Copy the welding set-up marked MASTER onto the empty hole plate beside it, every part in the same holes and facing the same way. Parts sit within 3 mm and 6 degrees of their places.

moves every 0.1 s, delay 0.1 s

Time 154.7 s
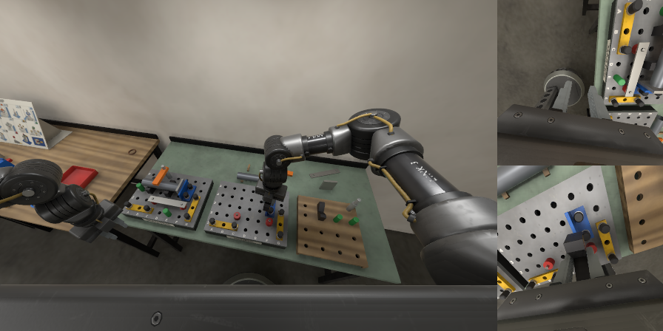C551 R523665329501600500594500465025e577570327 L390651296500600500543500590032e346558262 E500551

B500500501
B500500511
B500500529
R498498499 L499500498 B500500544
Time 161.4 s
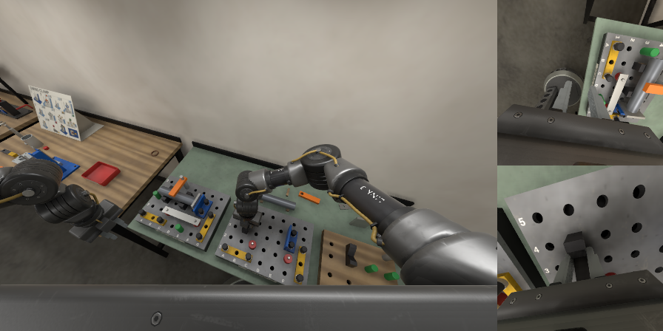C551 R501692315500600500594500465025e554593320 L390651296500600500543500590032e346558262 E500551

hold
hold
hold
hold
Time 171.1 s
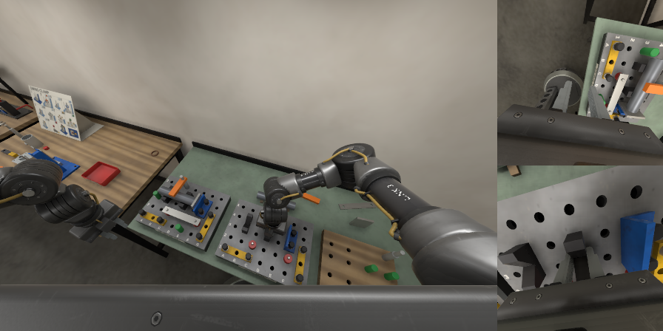C551 R524691306500600500594500465025e576593321 L390651296500600500543500590032e346558262 E500551

R500503500
R500502500
hold
hold
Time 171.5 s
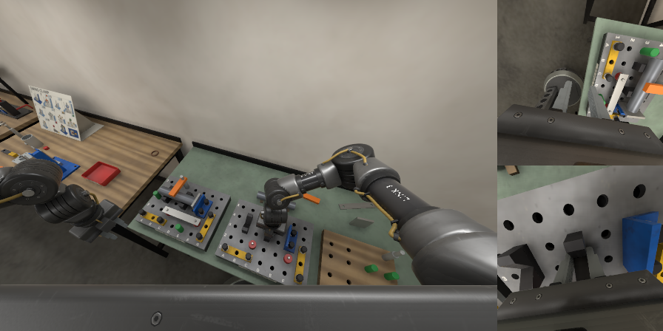C551 R524692306500600500594500465025e576593321 L390651296500600500543500590032e346558263 E500551

R500498500500500500500
hold
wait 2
R500500500500500500515
R500501500500500500510
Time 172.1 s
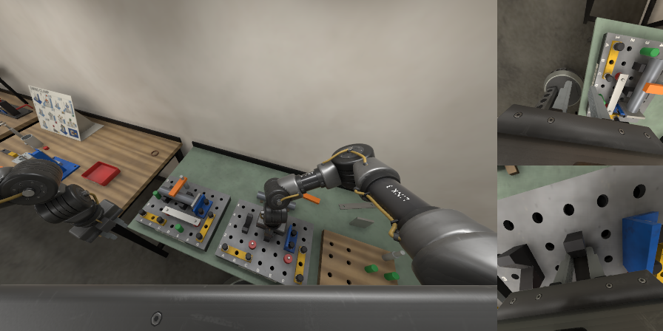C551 R524692306500600500594500465025e576593321 L390651296500600500543500590032e346558262 E500551

R500502500
R500502499
hold
hold
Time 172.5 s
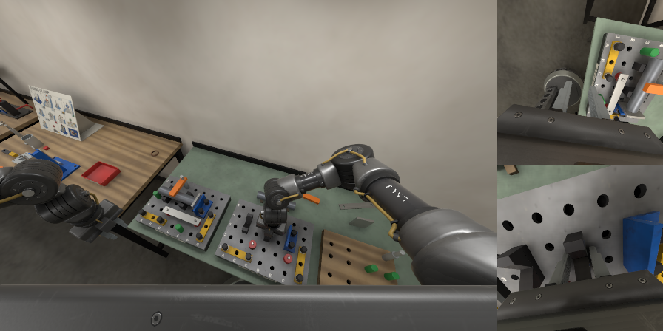C551 R524693306500600500594500465035e576593321 L390651296500600500543500590032e346558263 E500551

hold
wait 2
R500495500
R501486500
R502471500
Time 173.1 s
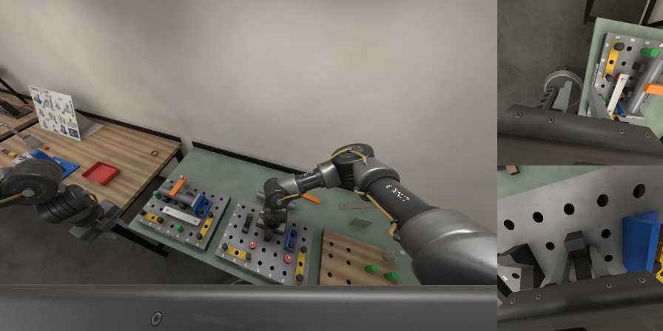C551 R524691306500600500594500465035e576593321 L390651296500600500543500590032e346558263 E500551

R504458499500500500511
R516457499
R531464498
R546477497e545477498
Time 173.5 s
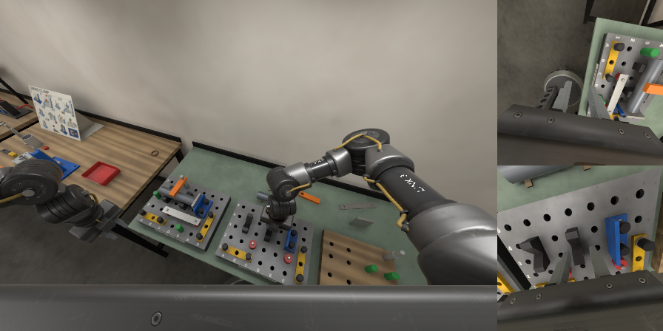C551 R529675306500600500594501465043e580582324 L390652296500600500543500590032e346558263 E500551

R559487496e559483489
R565495495e567488480
R567499494
R566500493
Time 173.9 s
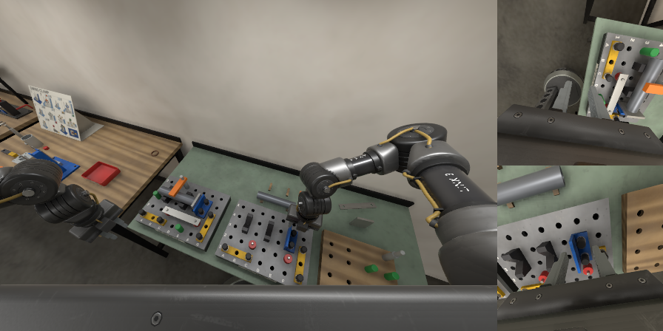C551 R553670304500600500594501465046e603575320 L390651296500600500543500590032e345558262 E500551

R565500491
R564500487
R562500484
R560500478e552488441
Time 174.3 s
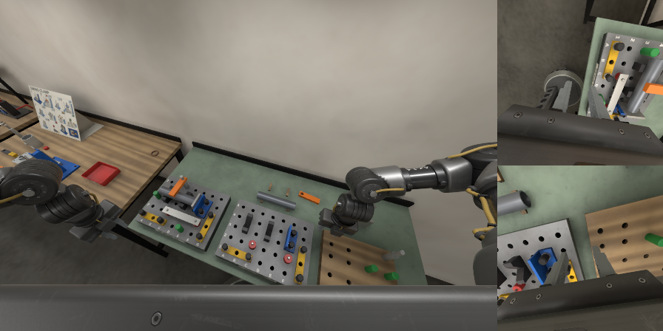C551 R581670299500600500594500465046e632572301 L390652296500600500543500590032e346558262 E500551

R558500471e546487436
R554501464e539488432
R549501459
R541504461
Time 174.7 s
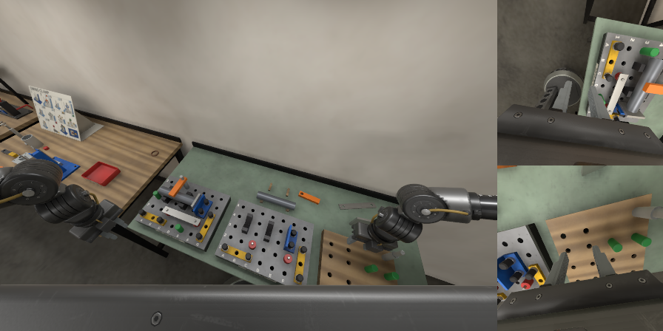C551 R605670286500600500594500465046e652566273 L390652296500600500543500590032e345558262 E500551

R535509465
R526516475
R518522482
R510521491
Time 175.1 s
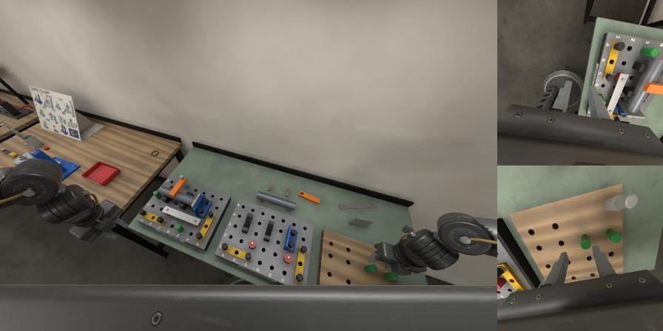C551 R619676273500600500594500465046e660564251 L390652296500600501543499590032e345558263 E500551

R504517497
R500510500
hold
hold
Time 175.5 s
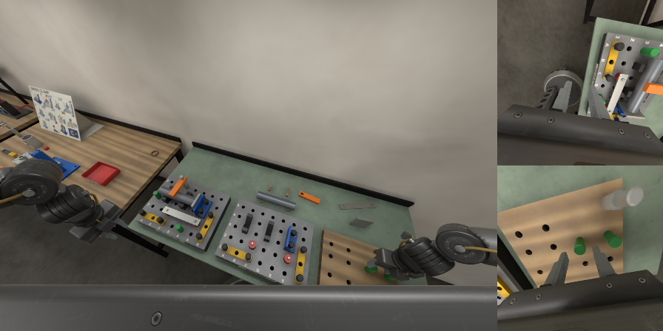C551 R620682271500600500594500465046e659566250 L390652296500600500543500590032e346558262 E500551

hold
hold
R500505500
R500510500
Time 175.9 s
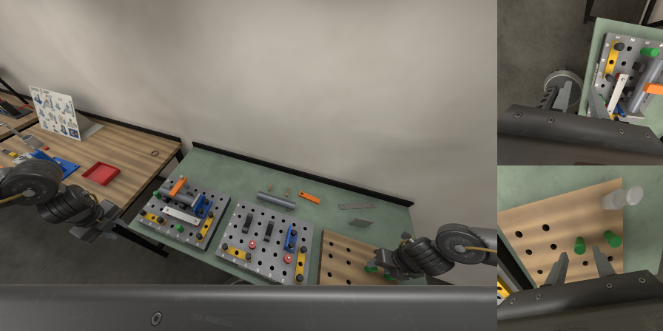C551 R620682271500600500594500465046e659566251 L390652296500600500543500590032e346558263 E500551

R500516500
R500519501
R500516500
R500510500
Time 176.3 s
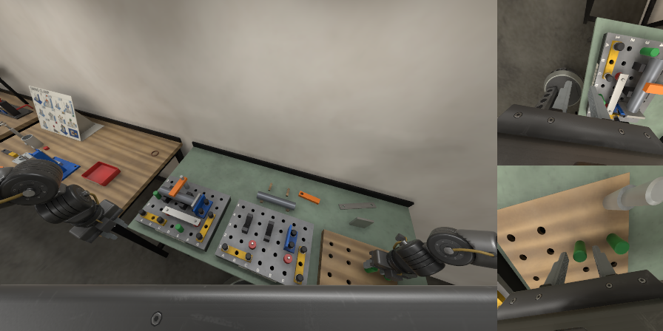C551 R620689271500600500594500465046e658569254 L390652296500600500543500590032e346558263 E500551

R500505500
hold
hold
R500500500500501500464
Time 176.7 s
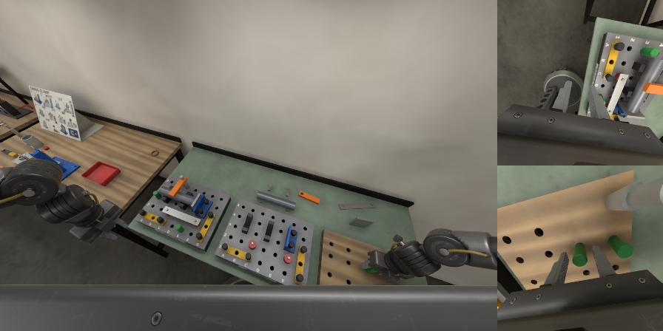C551 R620691271500600500594500465046e657571256 L390652296500600500543500590032e346558263 E500551

R500500500
hold
hold
hold
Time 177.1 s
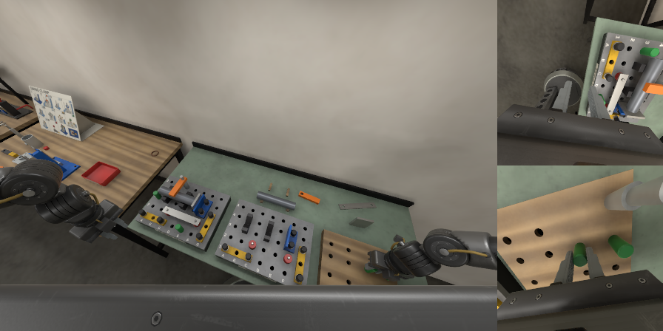C551 R620691271500600500593500464023e657571256 L390652296500600500543500590032e346558263 E500551

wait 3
R500491500
R500481500
R499465501
R496452503
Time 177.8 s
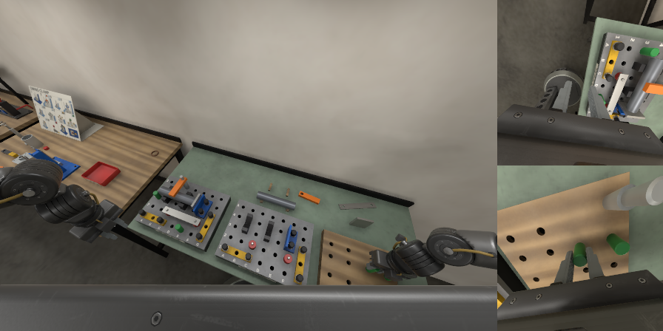C551 R620687271500600500593500464023e658569253 L390652296500600500543500590032e345558262 E500551

R488451511
R478459520
R468471532
R459482541
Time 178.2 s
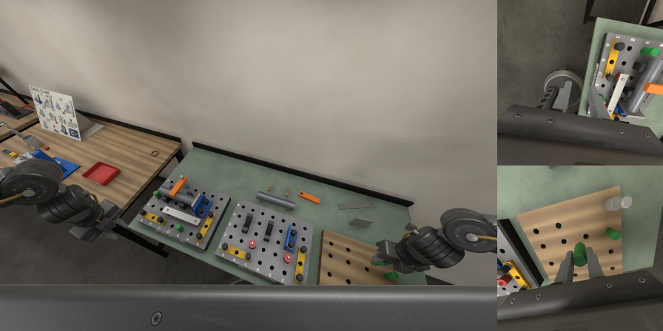C551 R615668276500600501593501464023e660563251 L390652296500600501543499590032e346558263 E500551

R452492543
R448497539
R444499532e455509574
R440499526e448507571
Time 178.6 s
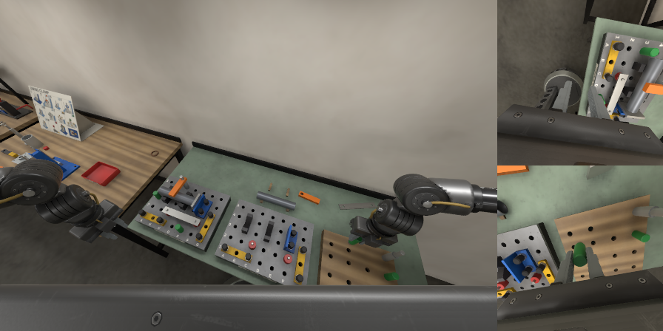C551 R596663292500600500593500464023e649567278 L390652296500600500543500590032e345558262 E500551

R439498521
R438499518
R437499515e432498552
R437500513e428494546
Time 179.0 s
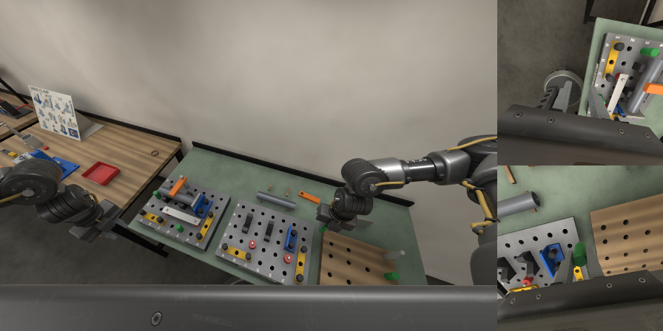C551 R570663303500600500593500464023e626570307 L390651296500600500543500590032e346558263 E500551

R436499511e428498536
R436499508500499500500e431502527
R435498507e429493523
R436499507e429492516
